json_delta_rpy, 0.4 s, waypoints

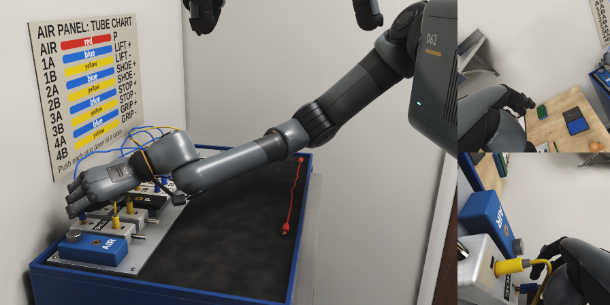R 759 -68 60, 72 -20 -66, 52 79 33, 6, tips 18 31 107, 25 62 109, 6 44 74, -13 41 65. L 421 331 441, 0 0 -100, -100 0 0, 96, tips 17 13 122, 29 -106 123, 6 -107 125, -18 -107 121. Base. Camera 460 652 453, 1 -94 -35, -100 -1 0

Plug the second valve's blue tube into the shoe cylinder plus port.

{"right": {"position": {"x": 1.7, "y": 2.1, "z": 11.9}, "rotation": {"roll": 6.4, "pitch": 10.1, "yaw": 2.2}, "grip": 0.05, "thumb": {"thumb_x": 0.3, "thumb_y": 0.3, "thumb_z": -0.1}, "index": {"index_x": 0.0, "index_y": -0.6, "index_z": -0.1}, "middle": {"middle_x": 0.0, "middle_y": 0.6, "middle_z": 0.2}, "ring": {"ring_x": -0.2, "ring_y": 0.2, "ring_z": 0.4}}, "left": {"position": {"x": 0.2, "y": 0.1, "z": -0.1}, "rotation": {"roll": 0.1, "pitch": 0.2, "yaw": 0.0}}}
